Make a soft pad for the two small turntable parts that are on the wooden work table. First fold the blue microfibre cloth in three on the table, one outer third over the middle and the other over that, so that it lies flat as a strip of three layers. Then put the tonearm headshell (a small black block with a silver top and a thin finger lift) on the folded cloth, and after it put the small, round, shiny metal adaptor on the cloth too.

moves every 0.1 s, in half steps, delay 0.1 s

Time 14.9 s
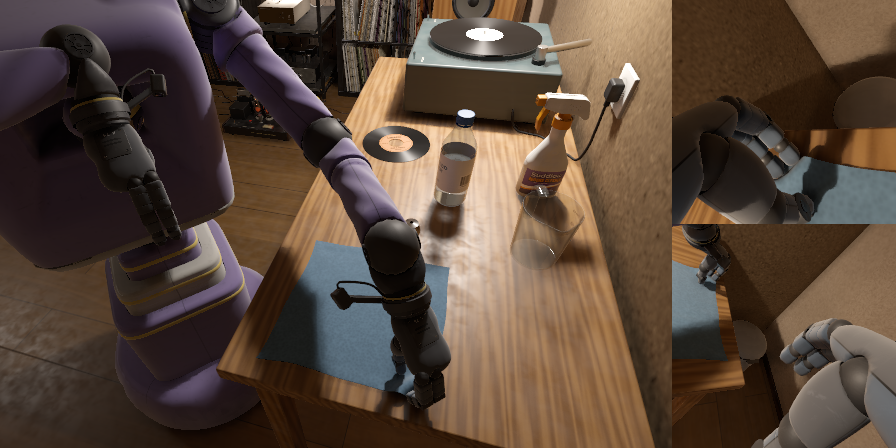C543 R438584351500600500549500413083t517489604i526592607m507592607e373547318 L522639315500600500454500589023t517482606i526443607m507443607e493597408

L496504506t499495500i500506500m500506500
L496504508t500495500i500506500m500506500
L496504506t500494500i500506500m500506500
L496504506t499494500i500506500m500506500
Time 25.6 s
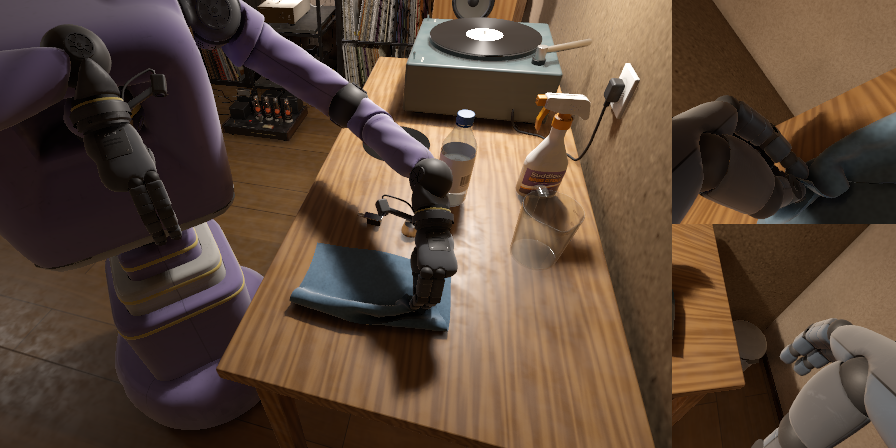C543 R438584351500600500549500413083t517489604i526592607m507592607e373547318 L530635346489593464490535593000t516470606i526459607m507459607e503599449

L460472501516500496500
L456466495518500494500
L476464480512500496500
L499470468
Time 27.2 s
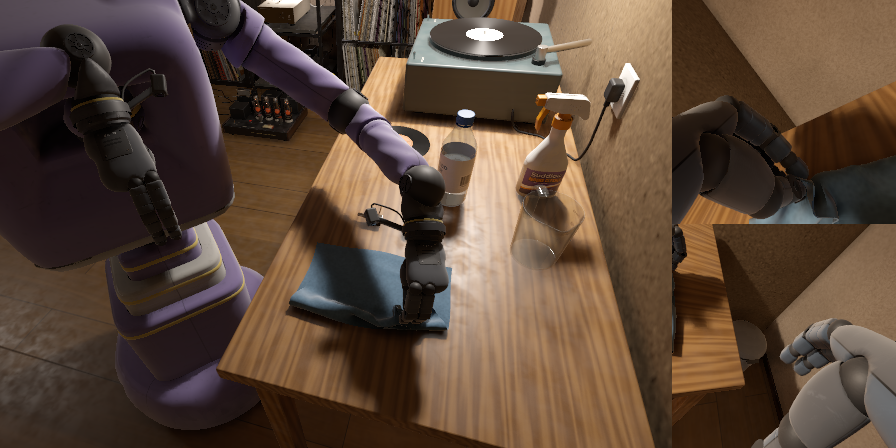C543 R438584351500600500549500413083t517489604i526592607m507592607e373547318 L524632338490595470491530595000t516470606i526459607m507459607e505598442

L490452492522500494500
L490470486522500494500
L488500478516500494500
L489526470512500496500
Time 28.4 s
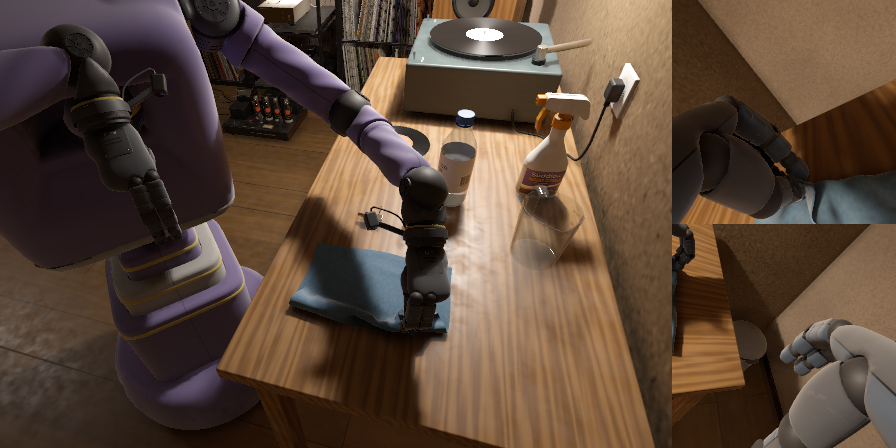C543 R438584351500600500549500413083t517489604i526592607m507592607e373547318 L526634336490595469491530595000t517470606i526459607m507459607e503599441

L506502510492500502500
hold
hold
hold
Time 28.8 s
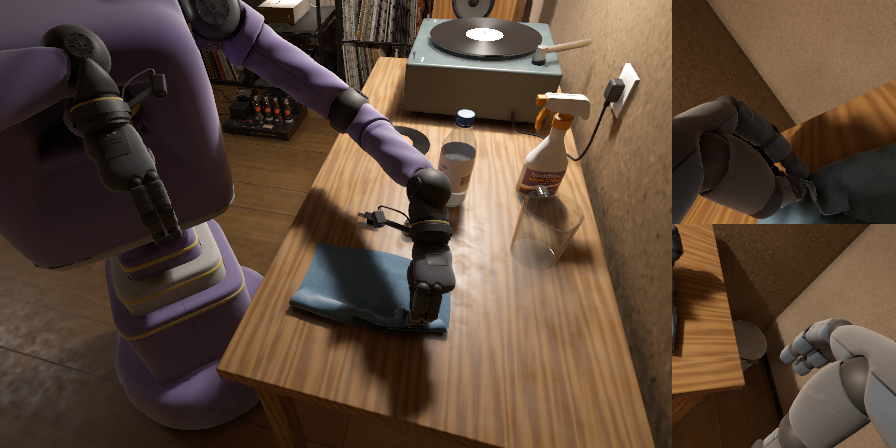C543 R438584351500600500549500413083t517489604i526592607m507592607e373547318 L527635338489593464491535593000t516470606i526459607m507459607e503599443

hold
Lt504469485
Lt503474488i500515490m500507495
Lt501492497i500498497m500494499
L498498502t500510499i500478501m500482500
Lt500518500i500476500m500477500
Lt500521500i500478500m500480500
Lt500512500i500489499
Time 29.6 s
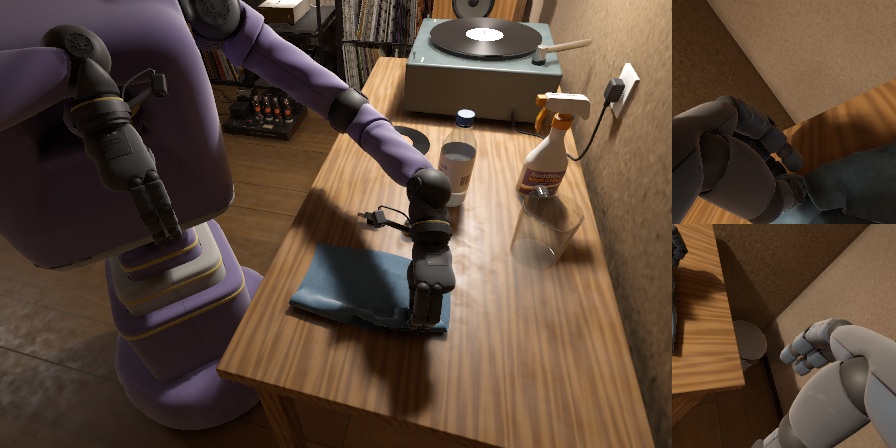C543 R438584351500600500549500413083t517489604i526592607m507592607e373547318 L527635338489593464491535593023t517479606i526440607m507440607e503599443

Lt500504500
hold
hold
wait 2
L498486498504502500500
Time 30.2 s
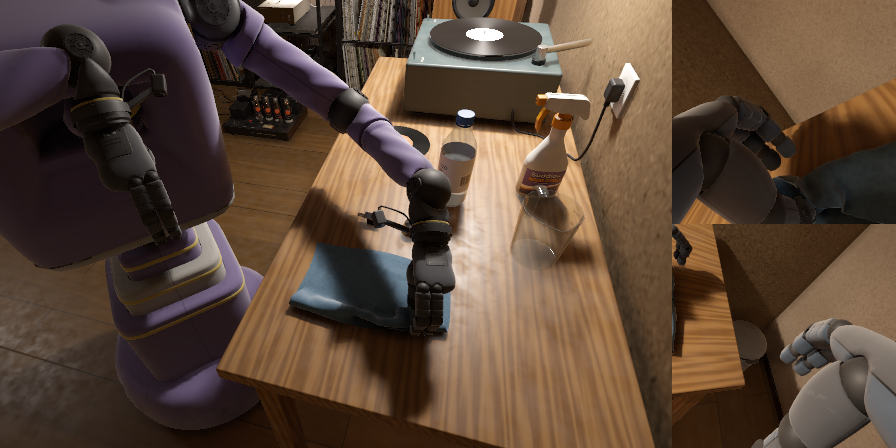C543 R438584351500600500549500413083t517489604i526592607m507592607e373547318 L527635338489593464491535593038t517487606i526433606m507433606e503599443

L500474498510506498500
L504462498516512496500
L506456496520516496500
L506452496520516496500
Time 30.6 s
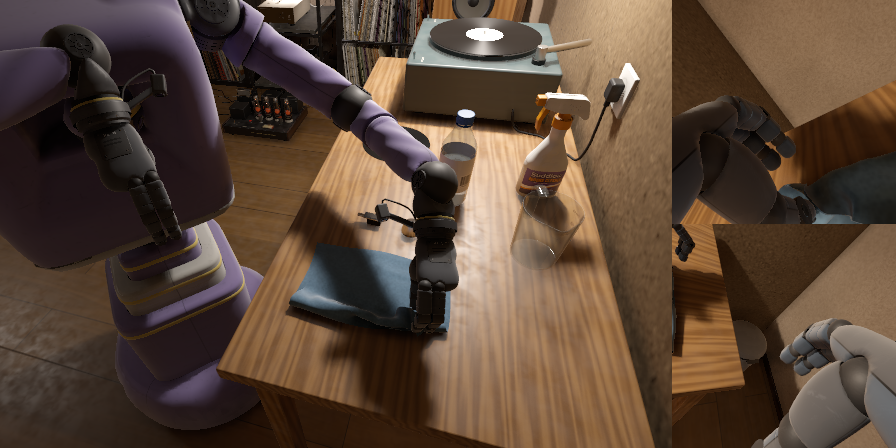C543 R438584351500600500549500413083t517489604i526592607m507592607e373547318 L528630338488596473498527596038t517486606i526433606m507433606e507594438

L504454496520516494500
L504462498516512496500
L500472498512508498500
L498484500
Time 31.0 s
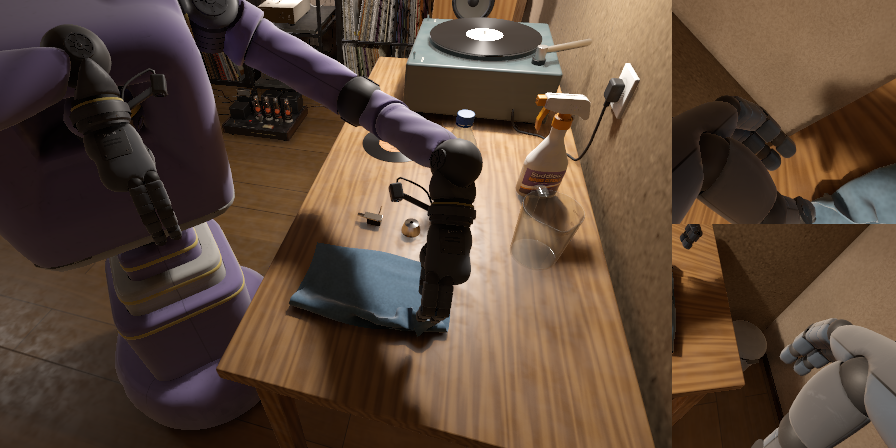C543 R438584351500600500549500413083t517489604i526592607m507592607e373547318 L530622337489599487508514599038t517486606i526433606m507433606e509588431

hold
hold
L498502502502510496500
L498508502502520494500
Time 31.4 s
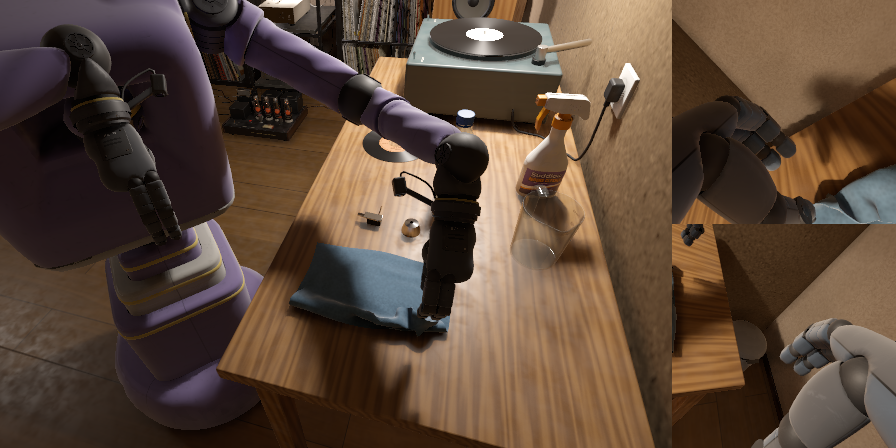C543 R438584351500600500549500413083t517489604i526592607m507592607e373547318 L530621337490599489509512599038t517486606i526433606m507433606e509587430

L496512500504526492500
L496512500504528492500
L496514502504530490500
L496514502506532490500
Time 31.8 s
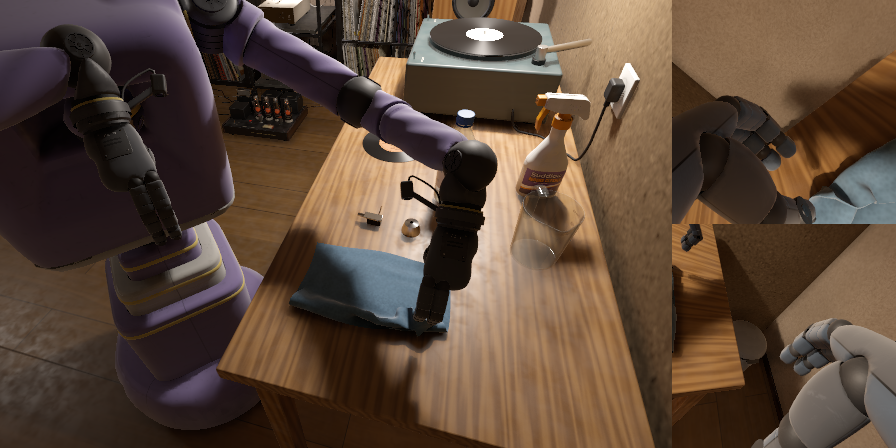C543 R438584351500600500549500413083t517489604i526592607m507592607e373547318 L530624337493600494529508595038t517486606i526433606m507433606e508586425

L496514502506532490500
L496514502504530490500
L496524502504522494500
L498534502504514496500
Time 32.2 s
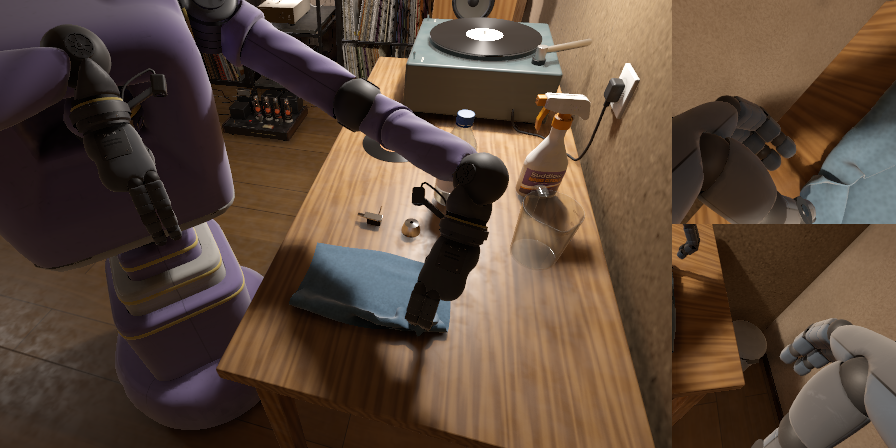C543 R438584351500600500549500413083t517489604i526592607m507592607e373547318 L530629338499600499551502586038t517486606i526433606m507433606e507584418

L498530500
L498522502
L496510502
hold
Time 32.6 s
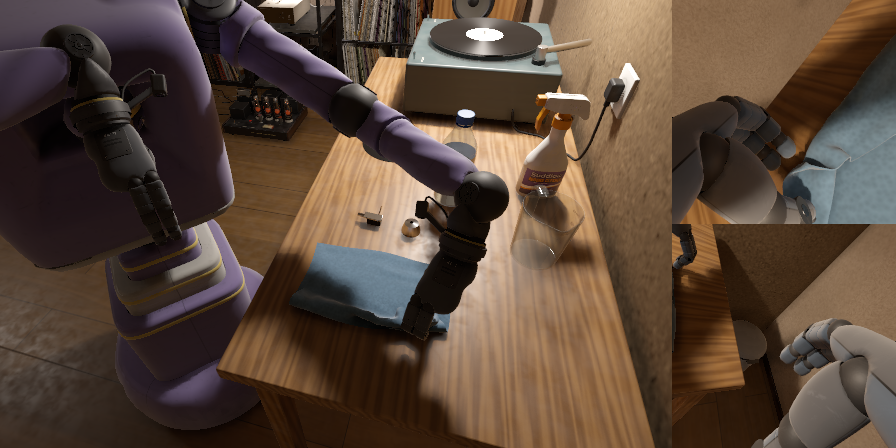C543 R438584351500600500549500413083t517489604i526592607m507592607e373547318 L530635338500600500554500584038t517486606i526433606m507433606e505585416

hold
hold
Lt500493500i500505500m500505500
L498496502
hold
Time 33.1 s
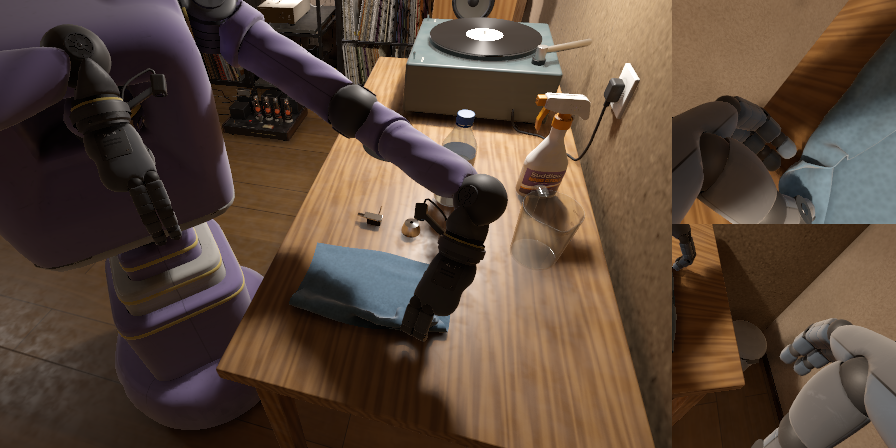C543 R438584351500600500549500413083t517489604i526592607m507592607e373547318 L530635338500600500554500584030t517482606i526436606m507436606e505585416

Lt500495500i500505500m500505500
Lt500496500i500505500m500505500
Lt500496500
Lt500496500i500505500m500505500
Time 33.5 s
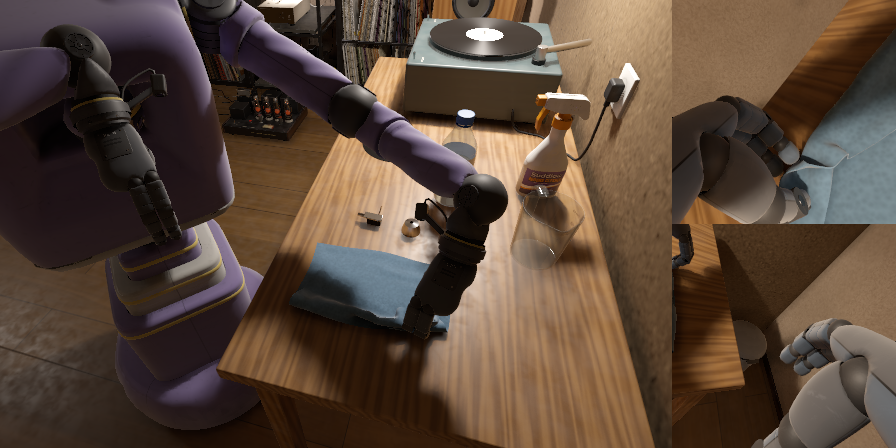C543 R438584351500600500549500413083t517489604i526592607m507592607e373547318 L530635338500600500554500584020t517477606i526442606m507442606e505585416

Lt500496500i500504500m500504500
Lt500495500i500504500m500504500
Lt500495500i500505500m500505500
Lt500495500
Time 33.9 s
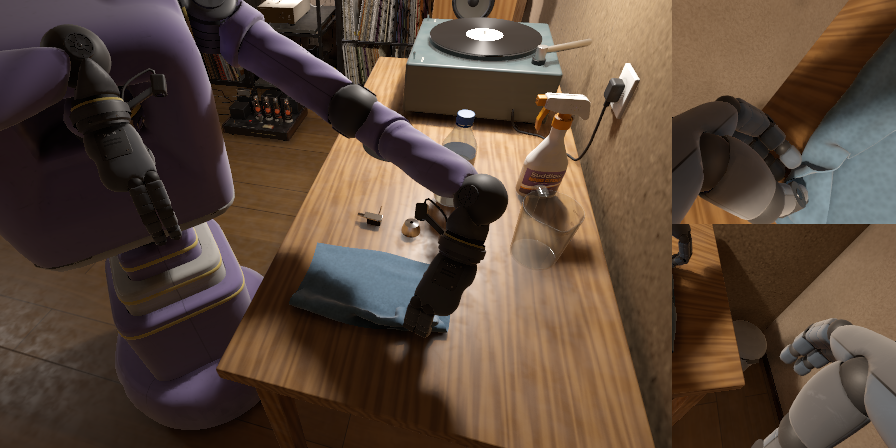C543 R438584351500600500549500413083t517489604i526592607m507592607e373547318 L530635338500600500554500584010t517472606i526447606m507447606e505585416

Lt500495500i500504500m500504500
Lt500495500i500505500m500505500
Lt500495500
Lt500495500i500505500m500505500
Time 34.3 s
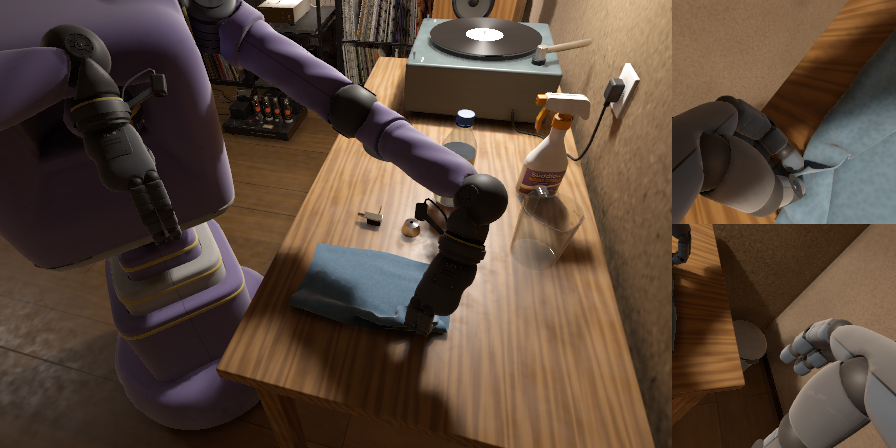C543 R438584351500600500549500413083t517489604i526592607m507592607e373547318 L530635338500600500554500584000t517467606i526452606m507452606e505585416

Lt500494500i500505500m500505500
Li500505500m500505500
Li500506499m500506499
Lt500491497i500506497m500504498
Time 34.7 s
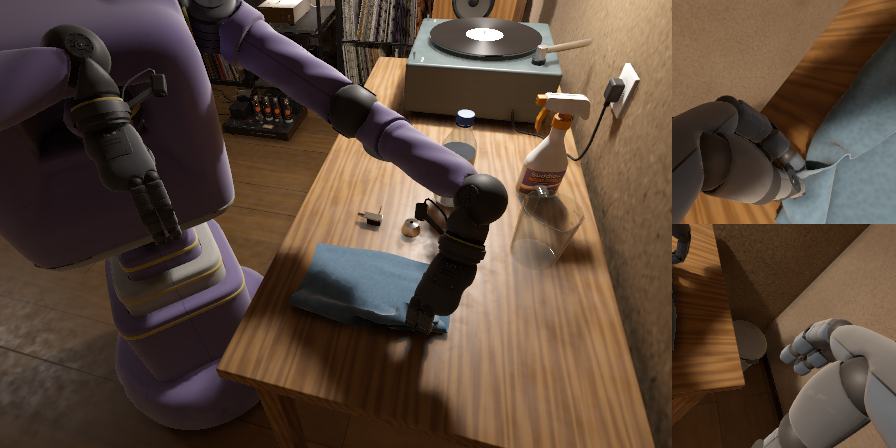C543 R438584351500600500549500413083t517489604i526592607m507592607e373547318 L530635338500600500554500584000t517467607i526455608m507455608e505585416

Lt502477491i500515492m500510495
Lt503466484i500521487m500513493
Lt504464483i500523486m500514493
Li500522486
hold
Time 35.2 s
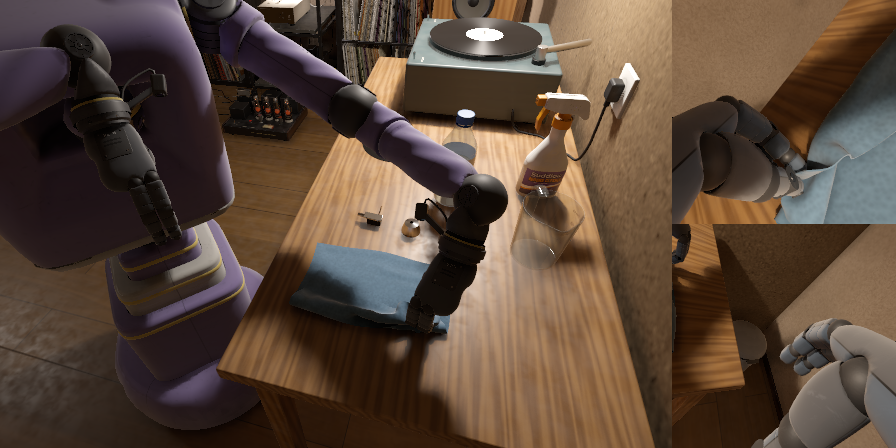C543 R438584351500600500549500413083t517489604i526592607m507592607e373547318 L530635338500600500554500584000t517465607i526455608m507455608e505585416

hold
hold
L498486502498496500500
L500472500496494502500
L502458500494490502500
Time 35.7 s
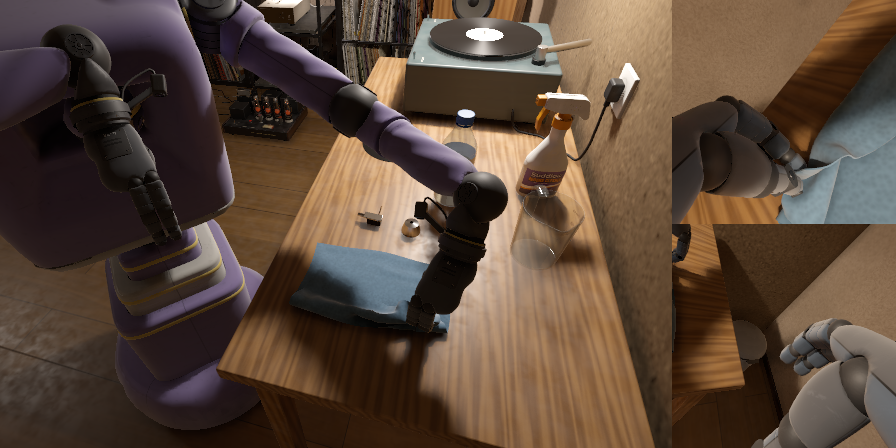C543 R438584351500600500549500413083t517489604i526592607m507592607e373547318 L531633338500600499552501585000t516464607i526455608m507455608e506585417

L504450498492486502500
L504446500492484504500
L504448498494484504500
L502458498494488502500
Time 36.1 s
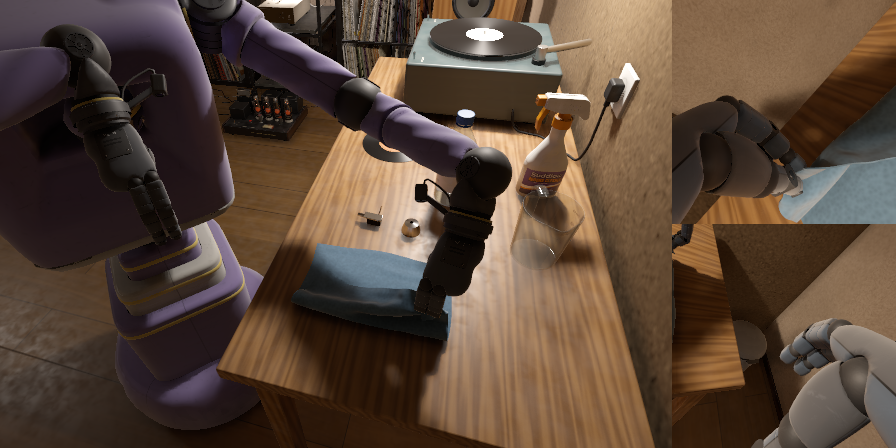C543 R438584351500600500549500413083t517489604i526592607m507592607e373547318 L532623337498600493542507590000t516464607i526455608m507455608e508584422

L500470500496492502500
L498484502
hold
hold
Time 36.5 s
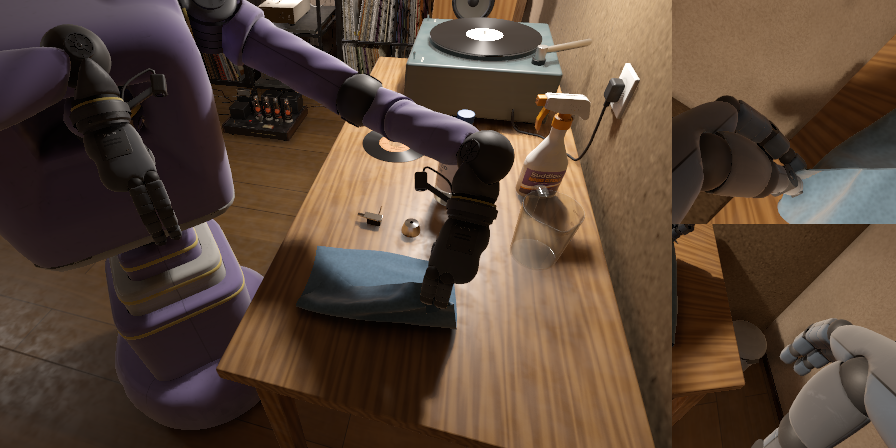C543 R438584351500600500549500413083t517489604i526592607m507592607e373547318 L533619336497600492539509592000t516464607i526455608m507455608e509584423

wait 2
L496506494500496500500
L494516486502492498500
L490526478504488498500
L490532478504488500500t504466483
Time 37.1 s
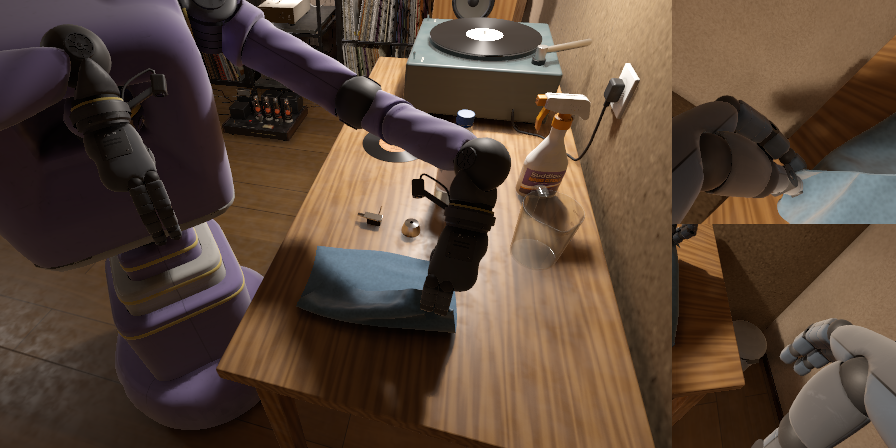C543 R438584351500600500549500413083t517489604i526592607m507592607e373547318 L532623334498600493534507594000t516464607i526455608m507455608e508585421

L502526498490492504500
L516516524476496508500e503522536
L527512540468498509500
L527516540468500509500
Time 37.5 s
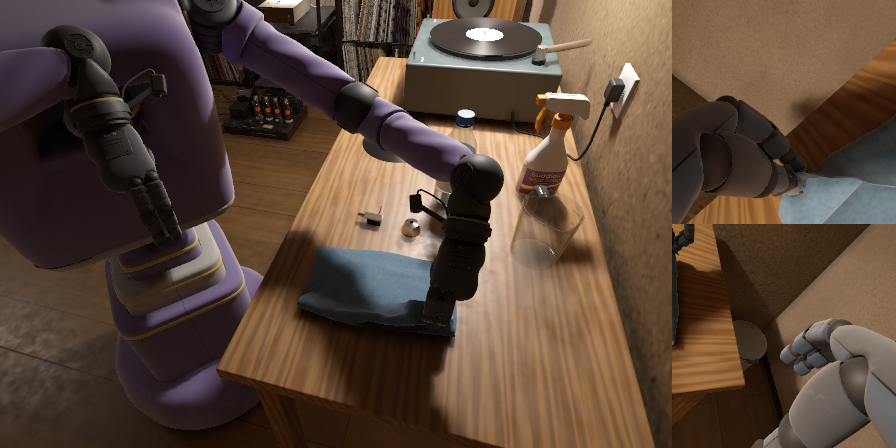C543 R438584351500600500549500413083t517489604i526592607m507592607e373547318 L535628336494598479530522593000t516464607i526455608m507455608e507589427

L523526536470500509500
L519532530474500506500
L510528520482500504500
L504518512492500502500
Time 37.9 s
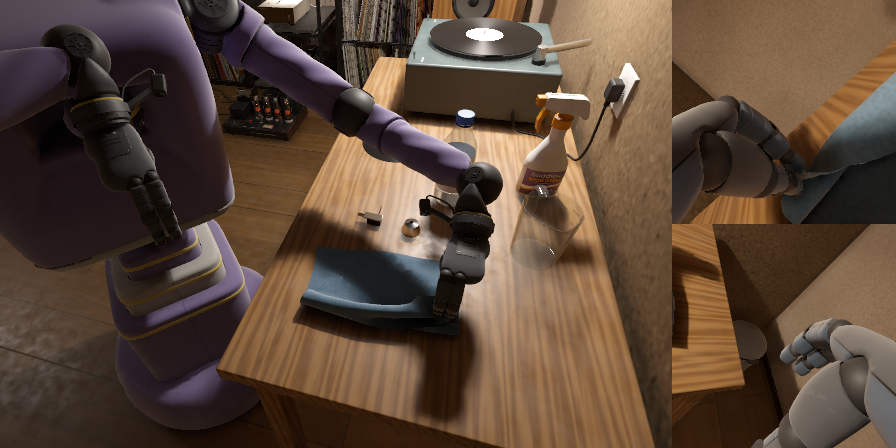C543 R438584351500600500549500413083t517489604i526592607m507592607e373547318 L539635342489592462528540587000t516464607i526455608m507455608e505595431

L500508506
L498500502
L496496500500500500500
hold
L496496502
hold
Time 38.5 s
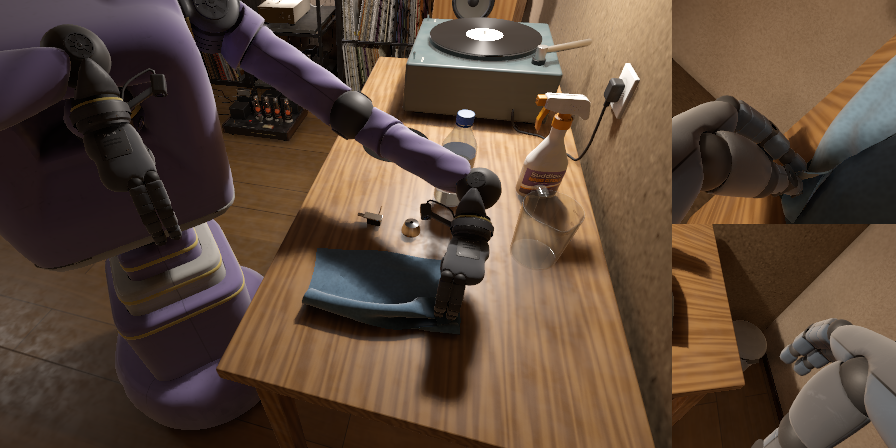C543 R438584351500600500549500413083t517489604i526592607m507592607e373547318 L539636343488591461528540587000t516464607i526455608m507455608e505596431

hold
L496494500
L494486496504500498500
L488474494508500498500
L480458488514500496500
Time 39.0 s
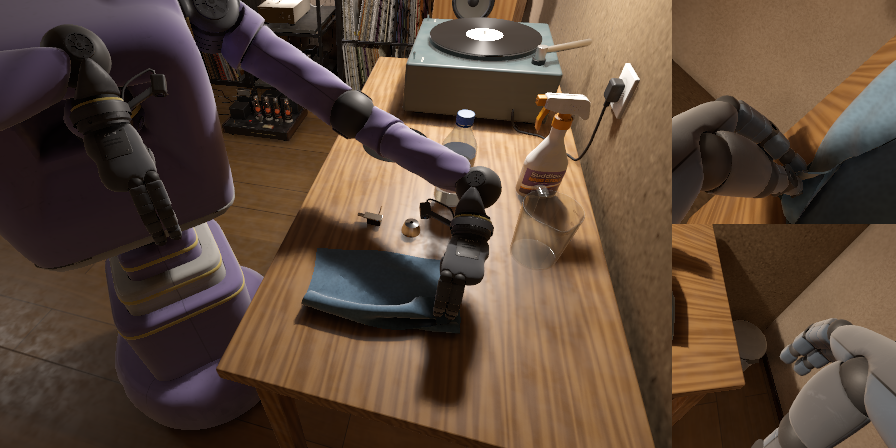C543 R438584351500600500549500413083t517489604i526592607m507592607e373547318 L538634342489593464528538588000t516464607i526455608m507455608e505595432

L476454486520500494500
L474462480522500494500
L476480474522500494500
L477506468520500494500
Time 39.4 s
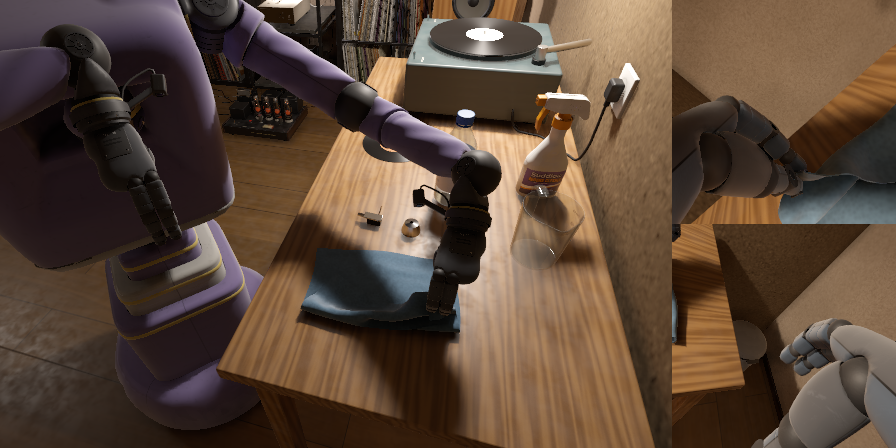C543 R438584351500600500549500413083t517489604i526592607m507592607e373547318 L534627338493597478530523593000t516464607i526455608m507455608e508590429

L483530468518500496500
L490536478514500496500
L500530492508500496500
L516516516498500498500
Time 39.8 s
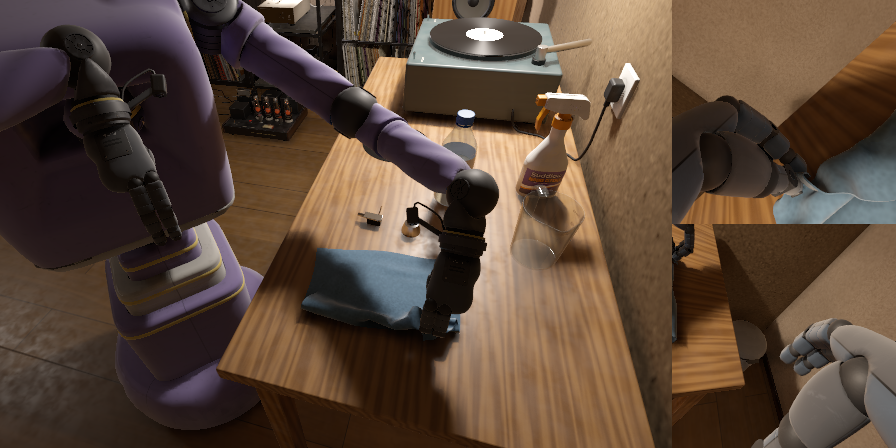C543 R438584351500600500549500413083t517489604i526592607m507592607e373547318 L533634333496599489530512595000t516464607i526455608m507455608e506589421

L527504534492500502500
L525500536492498502500
L514502524494500502500
L506498512
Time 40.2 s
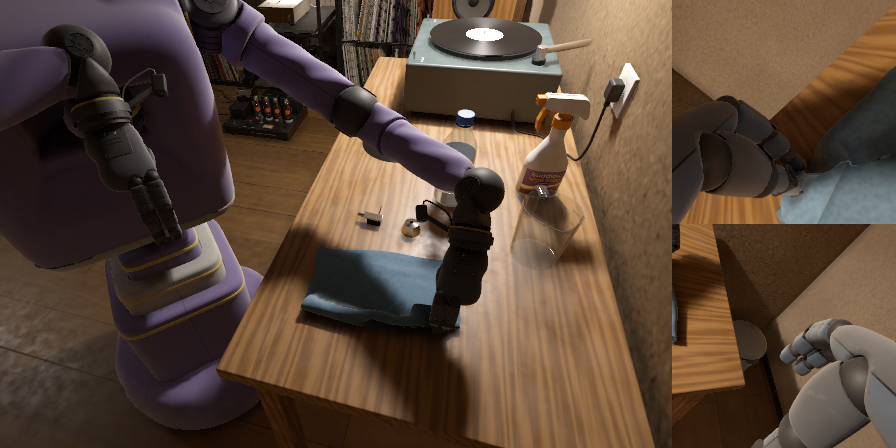C543 R438584351500600500549500413083t517489604i526592607m507592607e373547318 L538636339495599484530517594000t516464607i526455608m507455608e506590425

hold
hold
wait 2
L490490494502500498500
L484482484506500496500
